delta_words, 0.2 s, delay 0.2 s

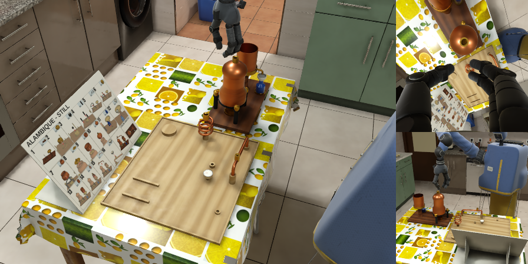R 97 704 1223, 0 100 0, 58 0 -81, 32, tips 0 -28 176, 15 26 178, -15 26 178. Base. Camera 1046, 0 67 74, 100 0 0

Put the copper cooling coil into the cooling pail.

R left 39 near 66 ccw 14 open 4t500499501i500502500m500502500 B500500500
